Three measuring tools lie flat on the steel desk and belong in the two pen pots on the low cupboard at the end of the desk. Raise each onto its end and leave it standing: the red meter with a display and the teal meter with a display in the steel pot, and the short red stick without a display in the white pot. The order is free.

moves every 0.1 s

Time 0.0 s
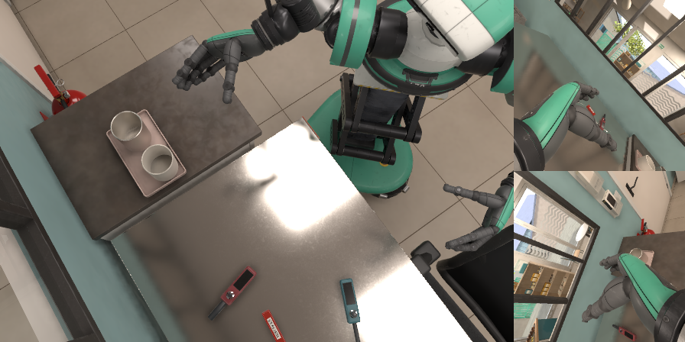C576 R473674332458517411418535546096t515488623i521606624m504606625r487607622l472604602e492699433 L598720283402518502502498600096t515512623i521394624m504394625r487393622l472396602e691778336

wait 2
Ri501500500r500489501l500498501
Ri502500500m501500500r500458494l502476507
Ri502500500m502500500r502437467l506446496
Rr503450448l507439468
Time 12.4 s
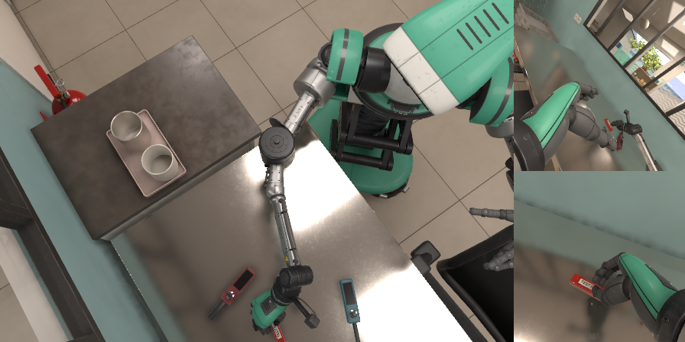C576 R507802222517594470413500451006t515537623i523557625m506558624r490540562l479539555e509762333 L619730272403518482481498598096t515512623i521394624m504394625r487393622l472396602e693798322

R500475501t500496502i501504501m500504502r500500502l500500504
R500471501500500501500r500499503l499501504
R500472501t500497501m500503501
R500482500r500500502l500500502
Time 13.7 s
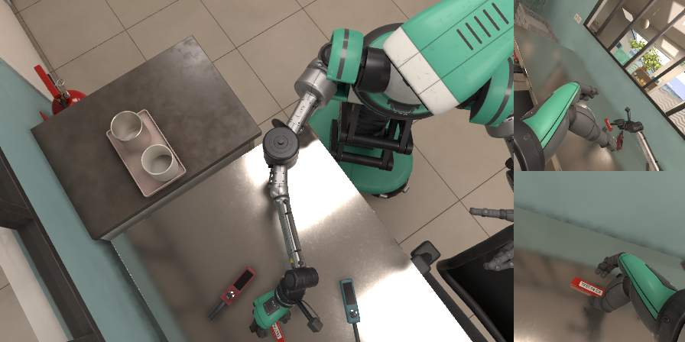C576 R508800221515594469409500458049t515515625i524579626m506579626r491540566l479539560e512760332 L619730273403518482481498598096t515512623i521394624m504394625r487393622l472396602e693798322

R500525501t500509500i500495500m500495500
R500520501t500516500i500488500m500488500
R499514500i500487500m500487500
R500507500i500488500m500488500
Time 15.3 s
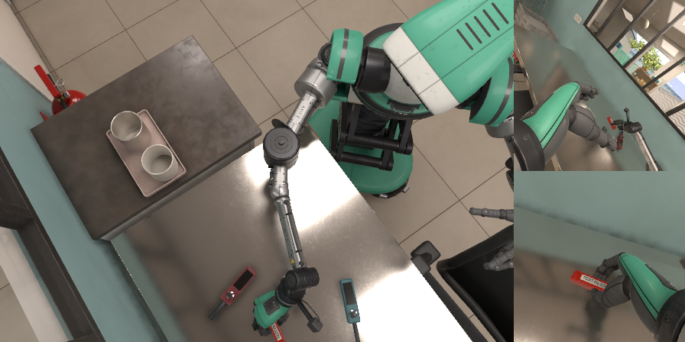C576 R508798221514594469409500459019t515531624i524565625m506565625r490541557l479539552e512760332 L619730273403518482481498598096t515512623i521394624m504394625r487393622l472396602e693798322

R500473501
R501482501r499501499l500501499
hold
hold
R500499500r500502499l500501500
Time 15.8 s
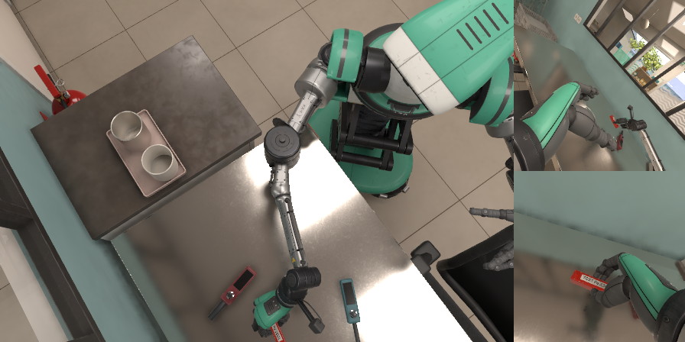C576 R508793222514594469409500459019t515531624i524565625m506565625r490543556l478541551e512757332 L619730272403518482481498598096t515512623i521394624m504394625r487393622l472396602e693798322

hold
hold
R500498500
hold
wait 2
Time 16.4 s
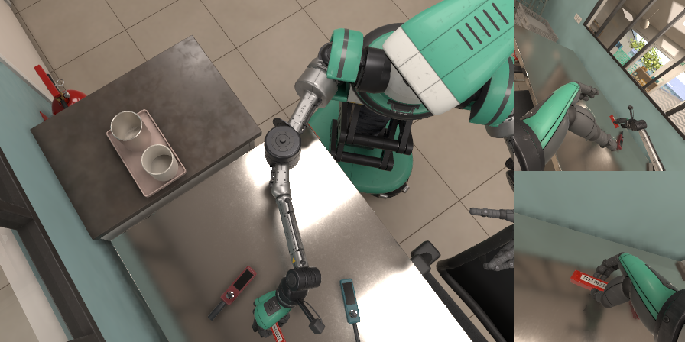C576 R508792221514594469409500459019t515531624i524565625m506565625r490543556l478542551e513757332 L619730273403518482481498598096t515512623i521394624m504394625r487393622l472396602e693798322

R502492504499496500500
R504486508499491500500
R507488513500485500500
R510497517500480500500e472501520
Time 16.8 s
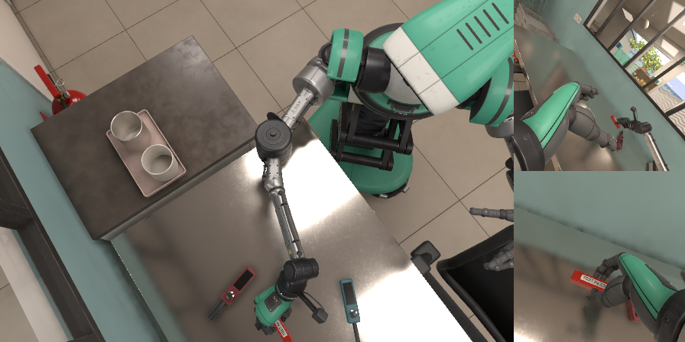C576 R510789224518594470415500448019t515531624i524565625m506565625r490543556l478542551e507756335 L619730273403518482481498598096t515512623i521394624m504394625r487393622l472396602e693798322

R513503520500476500500
R514505522500473500500
R514506523500472500500
R514507523500472500500
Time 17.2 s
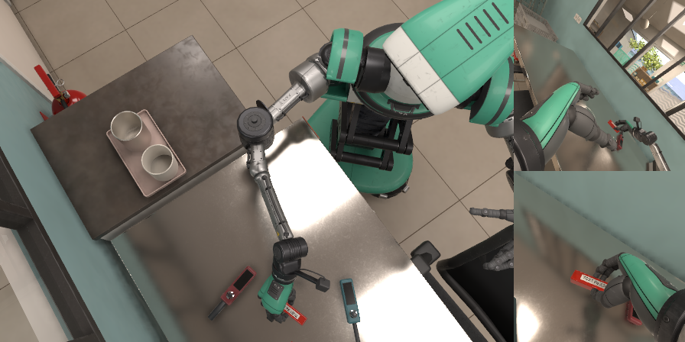C576 R517791235528594480443499418019t515531624i524565625m506565625r490543556l478542551e495759345 L619730273403518482481498598096t515512623i521394624m504394625r487393622l472396602e693798322

R515507522500472500500
R515510521500473500500e487507515
R512516519500476500500e489508514
R510522515500482499500e492510511
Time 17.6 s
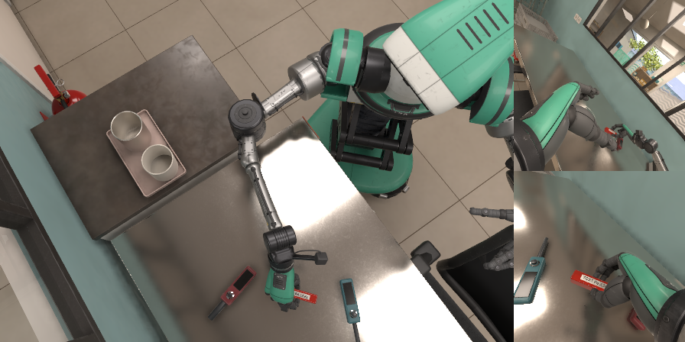C576 R523796243533594491476499403019t515531624i524565625m506565625r490543556l478542551e489763352 L619730273403518482481498598096t515512623i521394624m504394625r487393622l472396602e693798322

R506525509500490499500
R502524503500496500500
R501520501
R501513500
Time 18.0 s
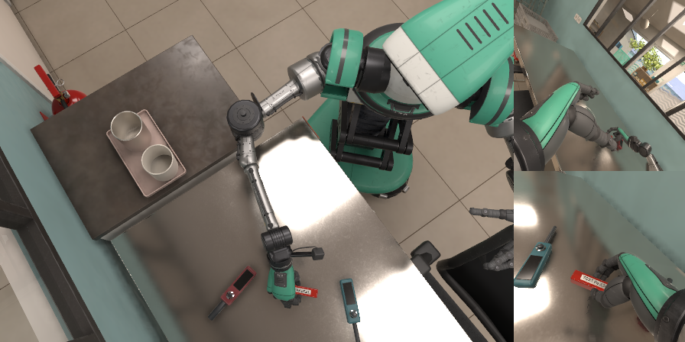C576 R524806245534594493482499402019t515531624i524565625m506565625r490543556l478542551e488767354 L619730272403518482481498598096t515512623i521394624m504394625r487393622l472396602e693798322

R500508500
R500504500
R500502501
hold
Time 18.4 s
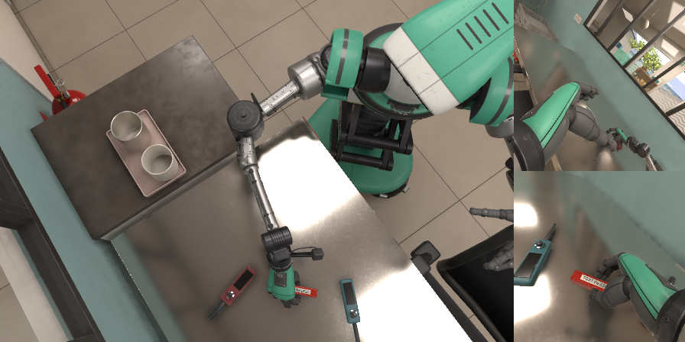C576 R524808245534594493482499402019t515531624i524565625m506565625r490543556l478542551e488768354 L619730273403518482481498598096t515512623i521394624m504394625r487393622l472396602e693798322

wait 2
R500499500t500509498i499495499m500496499
R500498500t499500500i500499500m500499500
R500497500t500499500i500501500m500501500
R500496500t500499500i500502500m500502500
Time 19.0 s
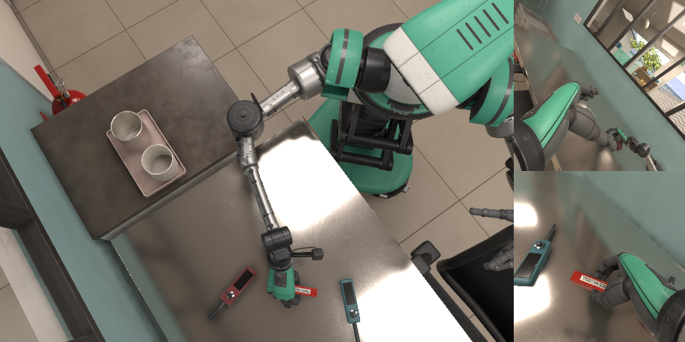C576 R524807245534594493482499402021t515530624i524566625m506566625r490543556l478542551e488767354 L619730273403518482481498598096t515512623i521394624m504394625r487393622l472396602e693798322

Rt501499500i500503500m500502500
R500496500t501498500i500503500m500503500
R500488501t500491500i500508500m500508500r500498504l501498502
R501476501t500486500i500512500m500512500l501497503
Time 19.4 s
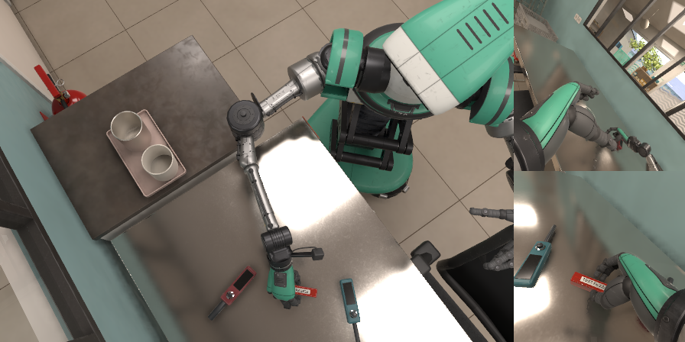C576 R524805245534594493482499402030t515526624i524571625m506571625r490543557l478541552e488767354 L619730273403518482481498598096t515512623i521394624m504394625r487393622l472396602e693798322

R501466501497501503500t500488500r500498507l500499505
R503461501493501508500l500500503
R507463502491502515500t500497500l500500502e499482502
R512469502490503521500r500500502l501500502
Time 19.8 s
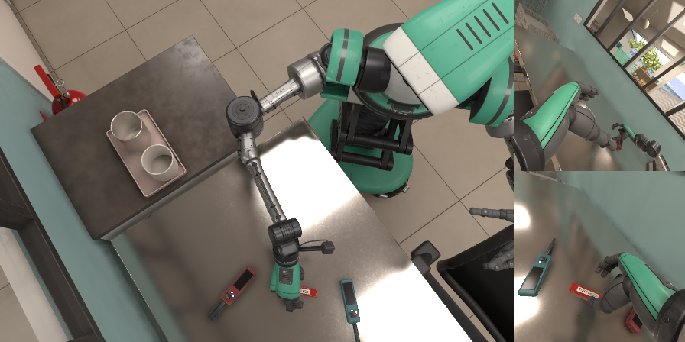C576 R525790245522596485481489402051t515514624i524580625m506580625r490541563l478539556e488761354 L619730273403518482481498598096t515512623i521394624m504394625r487393622l472396602e693798322

R521477500489503524500t500499500r500500502
R529486498490503525500r500500502
R530493496492504526500l500500502
R526497496495504527500r500500501
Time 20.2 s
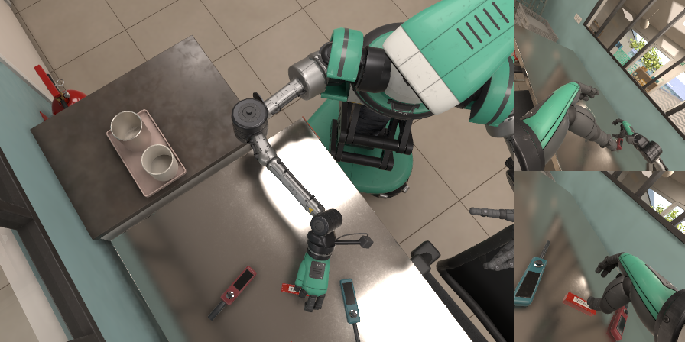C576 R533783243486595471484469406052t515514624i524580625m506580625r490541565l479539558e493756348 L619730273403518482481498598096t515512623i521394624m504394625r487393622l472396602e693798323

R521501497499504527500e527487474
R518504497504505527500
R514507497508505526500
R511510497512506524500
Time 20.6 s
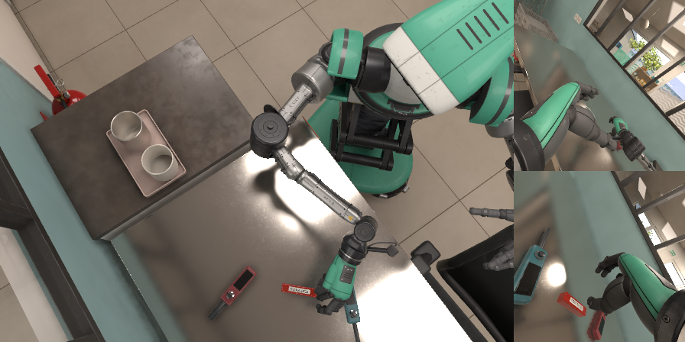C576 R539784242450583477491469406052t515514624i524580625m506580625r490541566l478539559e505752337 L619730273403518482481498598096t515512623i521394624m504394625r487393622l472396602e693798322

R507511497515507522500
R506511497517507519500
R504511498517507515500
R502512498515507512500
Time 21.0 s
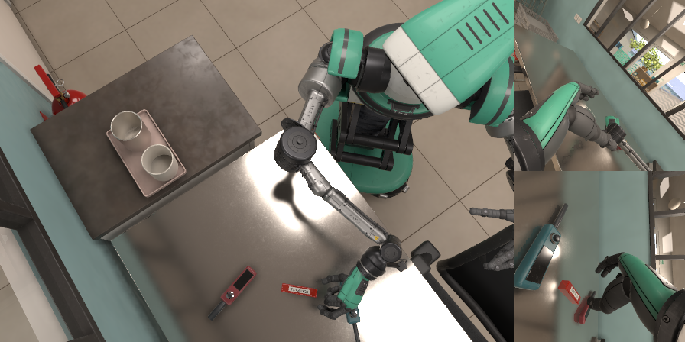C576 R541788242429570499488486402052t515514624i524580625m506580625r490541566l478539559e522751328 L619730273403518482481498598096t515512623i521394624m504394625r487393622l472396602e693798322

R501514499512505508500
R501514499508503504500
R500510500
R500504500501500501500
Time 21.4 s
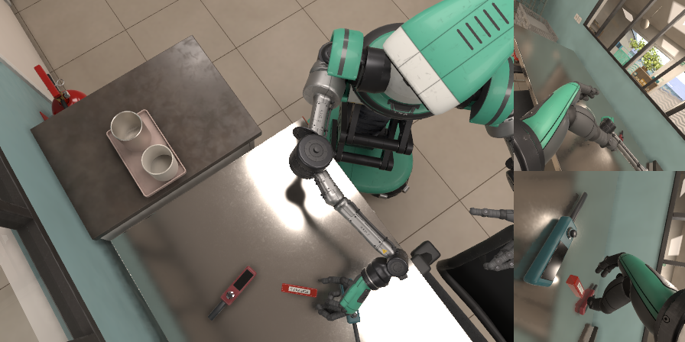C576 R541793242423562514482500402052t515514624i524580625m506580625r490541566l478539559e530753325 L619730272403518482481498598096t515512623i521394624m504394625r487393622l472396602e693798322

hold
hold
R497504501e497499501
R493510501499499500500e493500502
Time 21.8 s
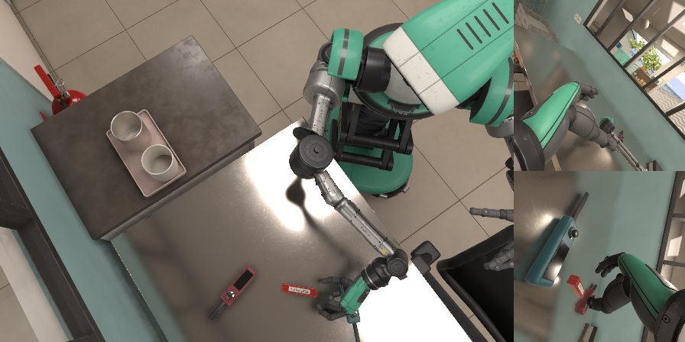C576 R541794242422562514482500402052t515514624i524580625m506580625r490541566l478539559e530753325 L619730273403518482481498598096t515512623i521394624m504394625r487393622l472396602e693798322

R491517501
R491521502500498499500
R493522501
R495520501t500503500i500497500m501497500
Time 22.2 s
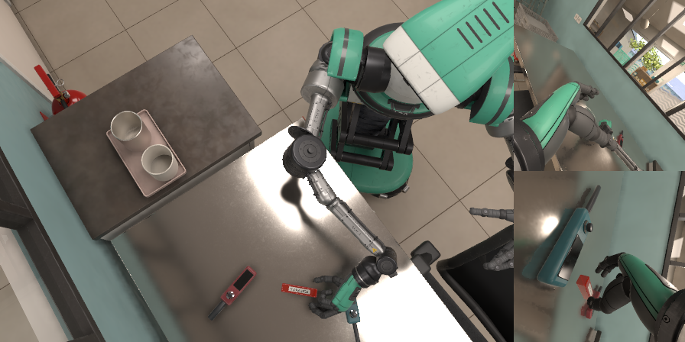C576 R537802242423562512485500401052t515514624i524580625m506580625r490541566l478539559e526756326 L619730273403518482481498598096t515512623i521394624m504394625r487393622l472396602e693798323

R497515500t500508500i500492500m501491500
R499511500t500512500i500488500m500488500
R500505500t500511500i500488500m500488500
Rt500510500i499488500m500489500
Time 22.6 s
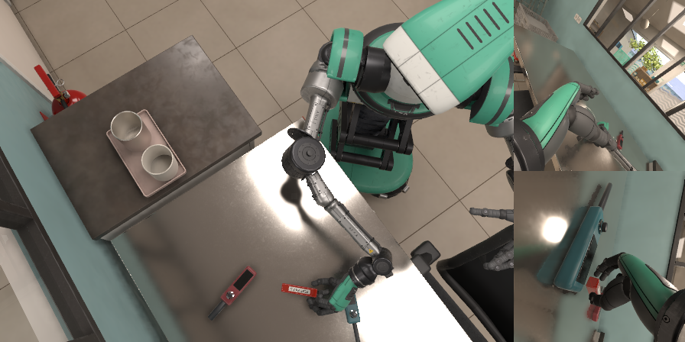C576 R536807242423562512484500401030t515524624i524569625m506568626r490541566l478539559e526759326 L619730273403518482481498598096t515512623i521394624m504394625r487393622l472396602e693798323

R500500501t500508500i499495500m500494500
Rt500503500i500496500m500496500
Rt500505498i500497499m500497498
Rt501512496i499493498m499493497r500500497l501500498
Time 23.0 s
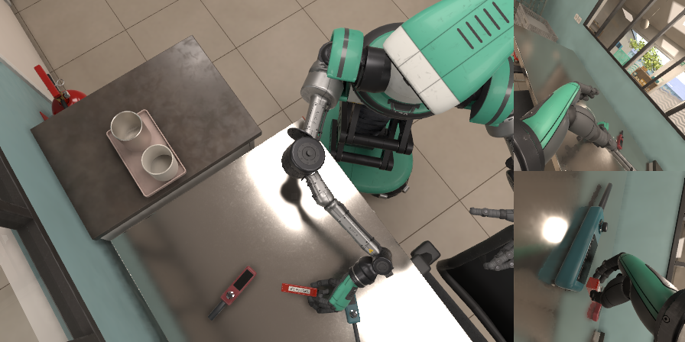C576 R537807242423562512485500401021t515528625i524564626m507563626r490541566l478539559e526759326 L619730273403518482481498598096t515512623i521394624m504394625r487393622l472396602e693798323

Rt502519494i498491497m499490496
R500499500m499491496r500500497l501500497
R500493500t502519494i499490497m500490496r500500497
R500487500t502519494l500500498
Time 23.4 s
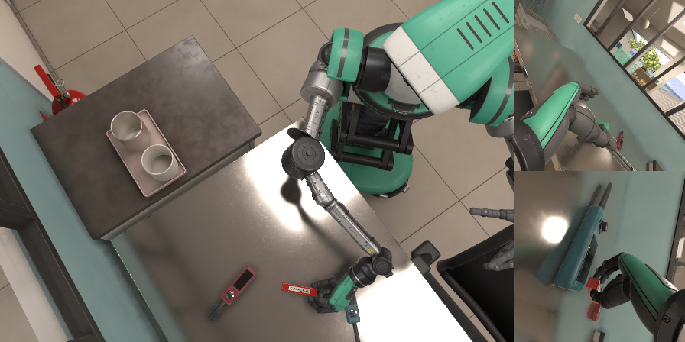C576 R536807242423562512485500401019t515529624i523563625m506562625r490540562l479539556e525759326 L619730273403518482481498598096t515512623i521394624m504394625r487393622l472396602e693798323

R500480501r500500497l500500498
R500475501t501512497i499492498m500495498r500500497l500501498
R500471500i498492498l500501498e500484502
R500471500r500501497l500501498
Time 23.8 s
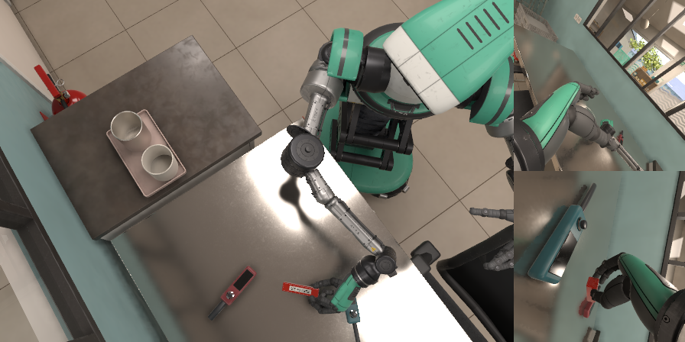C576 R536797242423562512485500401018t515529624i524563626m506561625r490540559l479540554e525754326 L619730273403518482481498598096t515512623i521394624m504394625r487393622l472396602e693798323

R500481501t501514496m500494498l500501498
R500493501t502516496i498491497m500493498l500501498
R500499500500500501500t502517495i498489497m500492497r499501499
Rt502518494i498489496
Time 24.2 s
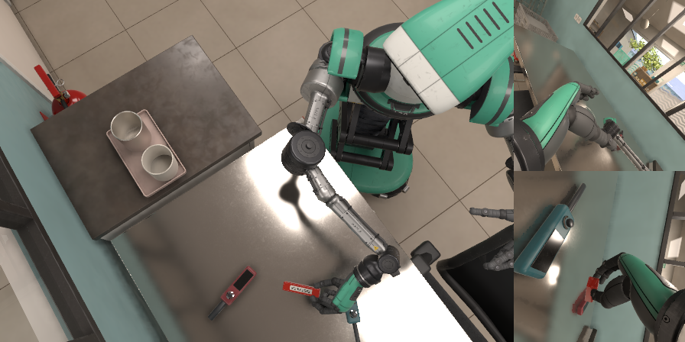C576 R536792242423562512484500401018t515530624i524563626m507561626r490541557l478541551e525752327 L619730273403518482481498598096t515512623i521394624m504394625r487393622l472396602e693798323

R500497500m499492496r500501499
R500487501499500500500t502516495r500501499
R497475503497500500500
R486465509492501499500t502517495
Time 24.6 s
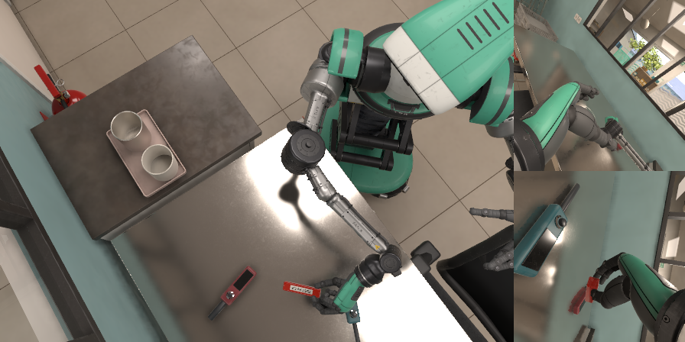C576 R536787242422562511485498401017t515530624i523563625m506561625r490542556l478542551e524750327 L619730272403518482481498598096t515512623i521394624m504394625r487393622l472396602e693798323

R473463515487503499500
R461467520481505497500e456486526
R455473524476506496500e450492533
R452477527474507494500e450499537
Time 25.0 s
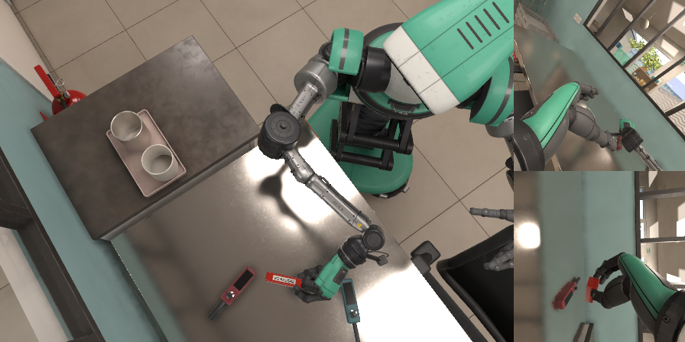C576 R522774250425566498479473406017t515530624i523563625m506561625r490543556l478542551e507745338 L619730273403518482481498598096t515512623i521394624m504394625r487393622l472396602e693798323

R452480527474507492500e454503540
R452481527475508490500
R452482529476509489500
R451483531477510487500
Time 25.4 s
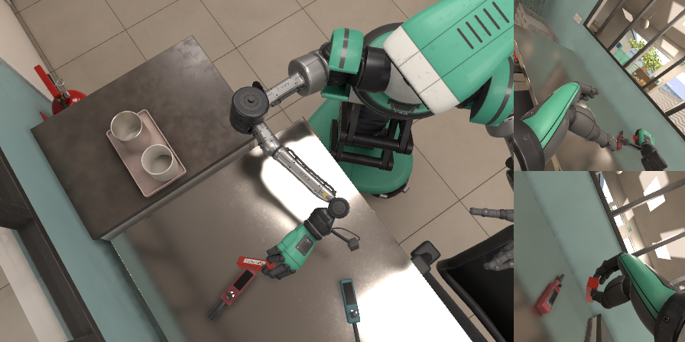C576 R502766261433571480464445425017t515530624i523563625m506561625r490543556l478542551e489747355 L619730273403518482481498598096t515512623i521394624m504394625r487393622l472396602e693798323

R451482531478510486500
R451482532479511484500e476509547
R451482534481511483500e482507546
R452482536482512482500
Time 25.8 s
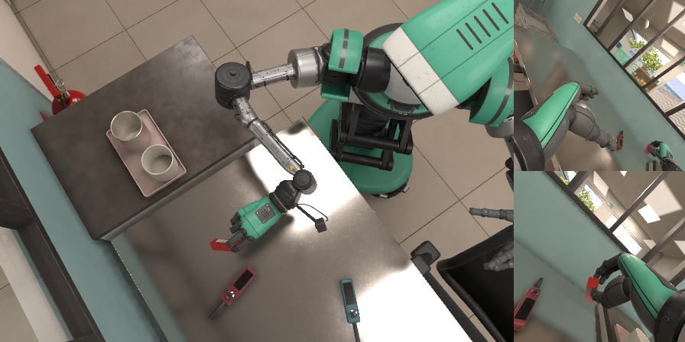C576 R482759274446577466440436451017t515530624i523563625m506561625r490543556l478542551e479752375 L619730272403518482481498598096t515512623i521394624m504394625r487393622l472396602e693798322

R453481538484512481500
R454482540486513479500
R453481542487514478500
R454482544489514478500
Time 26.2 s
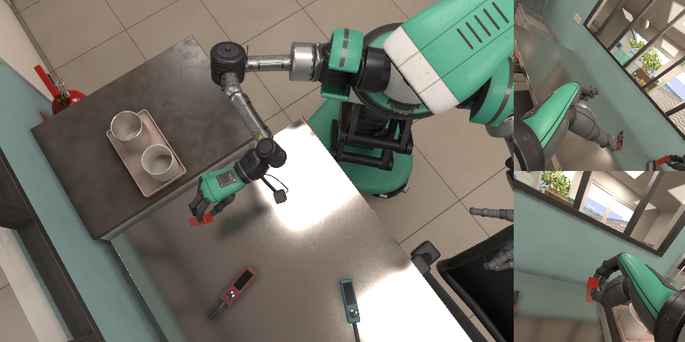C576 R463752291462582457416450478017t515530624i523563625m506561625r490543556l478542551e476756392 L619730273403518482481498598096t515512623i521394624m504394625r487393622l472396602e693798323

R455482545491515478500
R455482546494516478500
R455483547496516478500
R456485548497515480500
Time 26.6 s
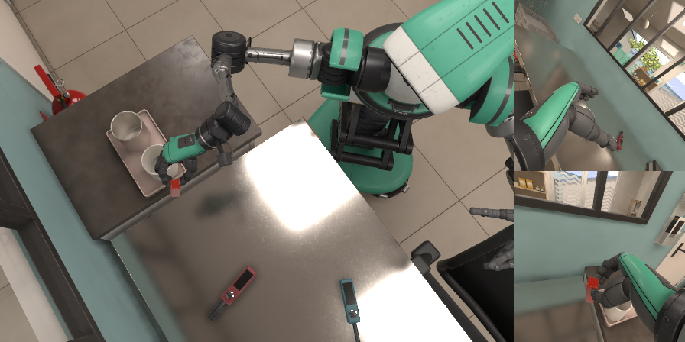C576 R445745310479586454402478503017t515530624i523563625m506561625r490543556l478542551e476757401 L619730273403518482481498598096t515512623i521394624m504394625r487393622l472396602e693798323

R458488548499513483500
R463496544500509489500
R470506536500506494500
R481517522
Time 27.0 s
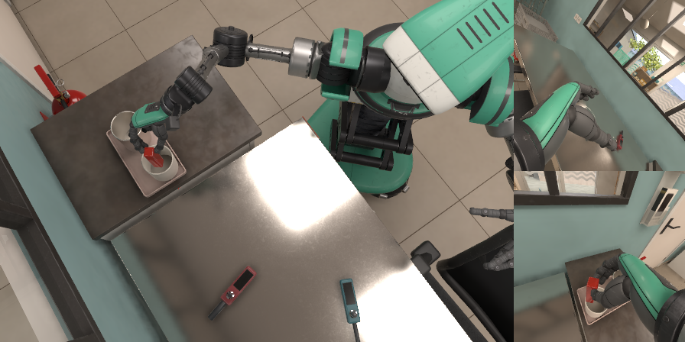C576 R430743328489588455402497518017t515530624i523563625m506561625r490543556l478542551e476759407 L619730273403518482481498598096t515512623i521394624m504394625r487393622l472396602e693798323

R492521509501501499500e501512514
R498515502501500500500
hold
hold
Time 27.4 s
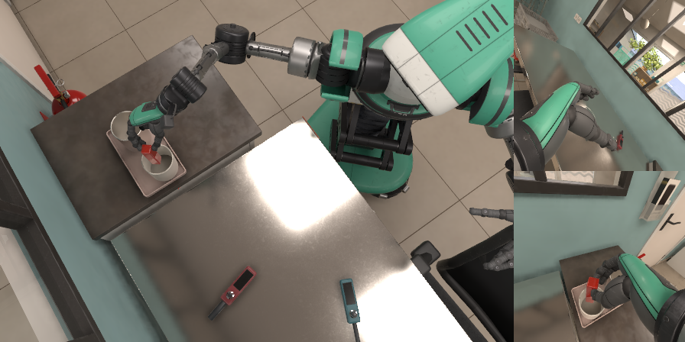C576 R428749330489589455402497518017t515530624i523563625m506561625r490543556l478542551e477762410 L619730272403518482481498598096t515512623i521394624m504394625r487393622l472396602e693798322

hold
R500506501
R500514500499500500500
R500522500
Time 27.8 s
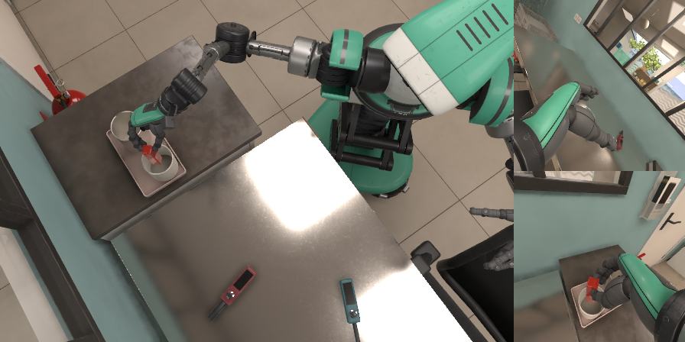C576 R428751331489589456402497518017t515530624i523563625m506561625r490543556l478542551e477763412 L619730273403518482481498598096t515512623i521394624m504394625r487393622l472396602e693798322

R500526501498500500500e504512515 Le500500501
R501531501497500501500
R501532501497501501500
R500531501
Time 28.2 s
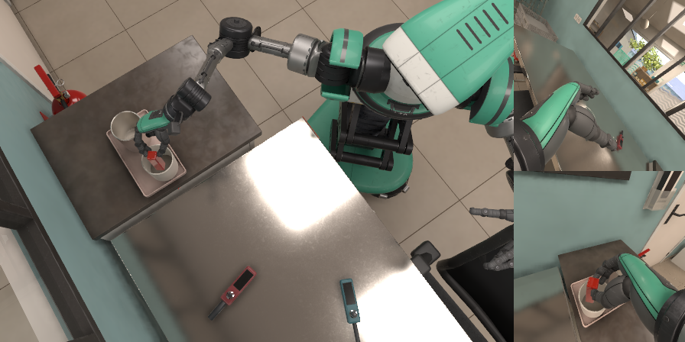C576 R428765331488587452402496519017t515530624i523563625m506561625r490543556l478542551e480768419 L619730273403518482481498598096t515512623i521394624m504394625r487393622l472396602e693798322

R500526500499500500500
R500520500
R500514501499500500500
R500507501
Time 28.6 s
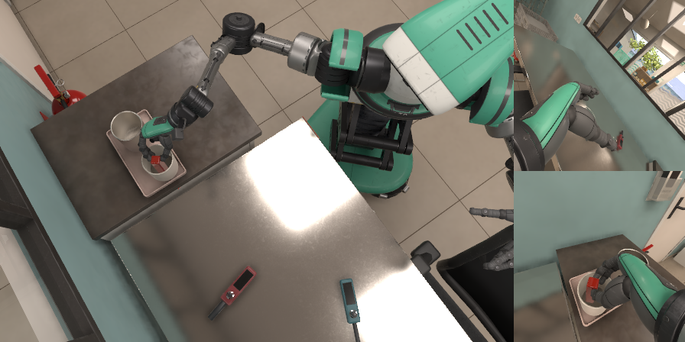C576 R428774331487586451402497519017t515530624i523563625m506561625r490543556l478542551e481770424 L619730273403518482481498598096t515512623i521394624m504394625r487393622l472396602e693798322

hold
hold
hold
R501500499501500500500
R501502498t502514496i499491497m500494497
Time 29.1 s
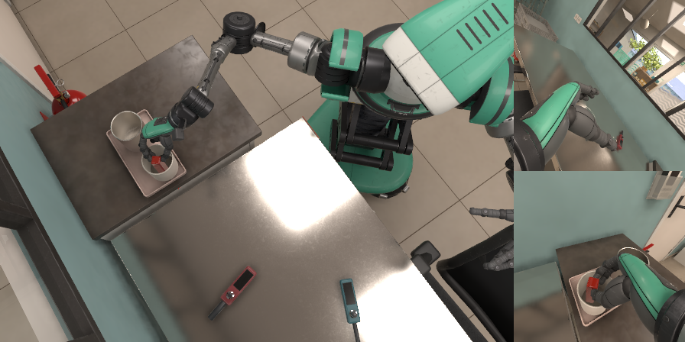C576 R428774331487587451402497519017t515530624i523563625m506561625r490543556l478542551e481770424 L619730273403518482481498598096t515512623i521394624m504394625r487393622l472396602e693798322

R500503498501500501500t501505499i500497499m500498499
R500502499t500499500i500501500m500501500
Rt500499500i500501500
Rt500498500i499502500m500502500
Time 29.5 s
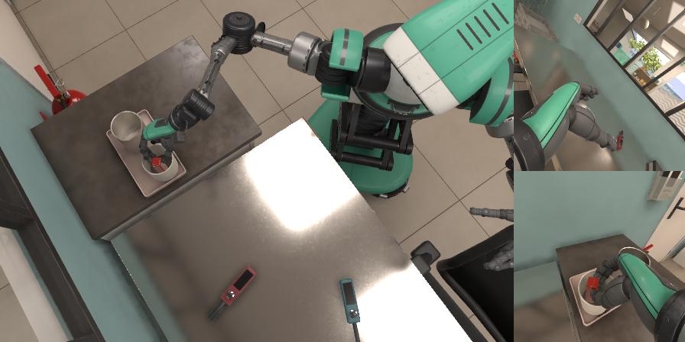C576 R428775330487587452402495519020t515528624i524565626m506562625r490543556l478542551e481769424 L619730273403518482481498598096t515512623i521394624m504394625r487393622l472396602e693798322

Rt500498500i500502500m500503500
R500498501t500494500i500505500m500508500r500499501l500499501
R500488502t500492500i500507500m500510500r500497503l501498503
R501476503t500495500i500506500r500498506l501498505
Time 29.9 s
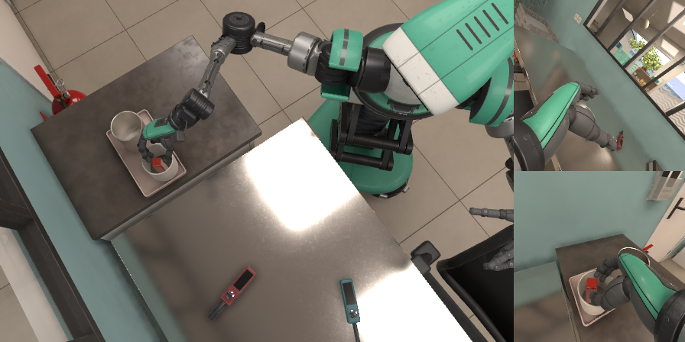C576 R428774331487587452402496519032t515523624i523570626m506569625r490541557l478540552e481769423 L619730273403518482481498598096t515512623i521394624m504394625r487393622l472396602e693798322

R504463501500498501500
R508457497500495503500r500500503e494494485
R516465486501489508500r500500502l500500502e495496488
R523479474501483513500t500498500i500502500m500502500r500500502e498498494
